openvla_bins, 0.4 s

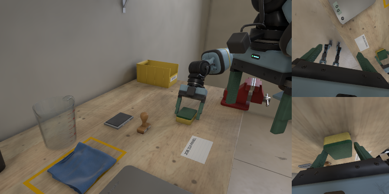R 177 74 800, -27 96 -7, 86 21 -45, 83. L 209 26 368, -2 92 40, -26 -39 88, 110. Camera 403, 2 -92 -40

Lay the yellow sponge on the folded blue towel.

128 128 128 128 128 128 163 128 128 128 128 128 128 255
